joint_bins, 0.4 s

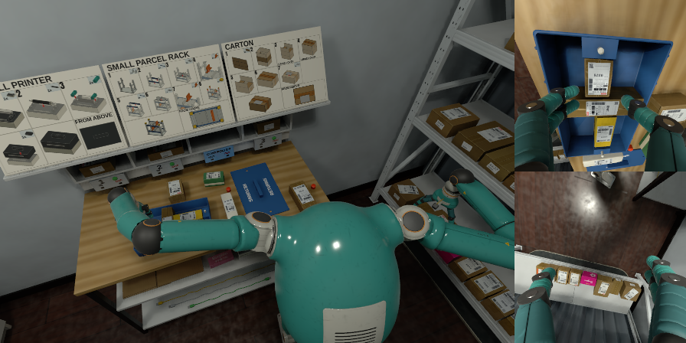R joints -42 64 66 130 -91 93 158, 199 -520 71, 0 0 -100, 87 50 0, 126, tips 0 -75 146, 12 74 147, -12 74 147. L joints 89 131 -96 85 -49 67 -28, 290 670 103, 13 -14 -98, 98 14 11, 60, tips 0 39 145, 12 -38 146, -12 -38 146. Torso joints 387. Base. Camera -365 265 1084, 67 -5 -74, -11 -99 -3

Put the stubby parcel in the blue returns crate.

128 128 128 128 128 128 128 255 128 128 128 128 128 128 128 128 128 127 130 133 128 127 133 129 123 128 128 128 128 128 128 128 128 128 128 128 128 128
